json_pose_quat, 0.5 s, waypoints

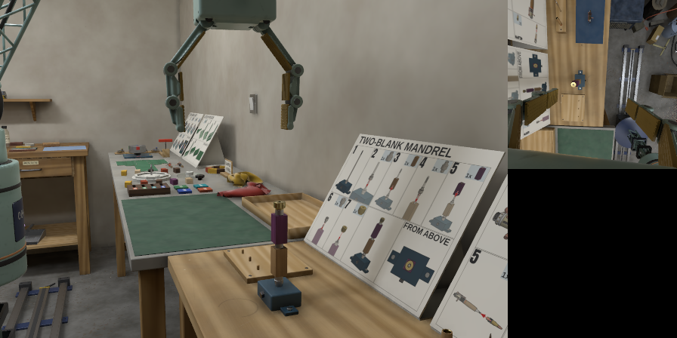R 595 -767 304, 1 -1 -100, -100 9 -1, 163. Camera 394 -1458 346, 32 94 -15, 95 -32 0
{"arm": {"position": [0.595, -0.767, 0.304], "rotation": [0.001, 0.676, -0.737, 0.006], "gripper": 0.163}}

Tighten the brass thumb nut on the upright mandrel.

{"arm": {"position": [0.569, -0.760, 0.317], "rotation": [0.005, 0.676, -0.737, 0.001], "gripper": 0.176}}
